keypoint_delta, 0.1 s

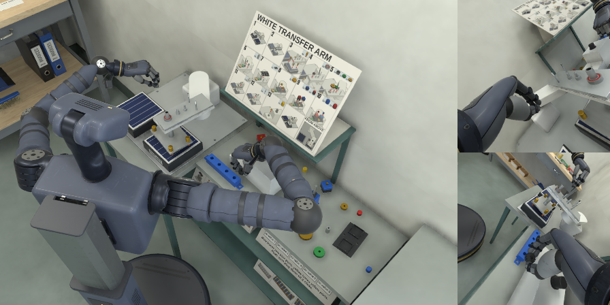R 29 1206 883, 0 100 -1, -78 1 63, 18, tips 15 29 124, 24 62 126, 6 61 125, -10 42 56, -22 42 51. L -314 1114 1247, 51 86 9, -85 52 -14, 0, tips 15 -41 124, 23 -50 125, 7 -50 125, -10 -41 61, -22 -40 55. Base. Camera 2101, -1 78 62, 100 2 0

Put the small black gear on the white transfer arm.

R468482537486501512510500493t501517495i498491497m499492497r500500500l500500500 L500500500t500496499i499502499m500502499r500500501l500500500 B500500500
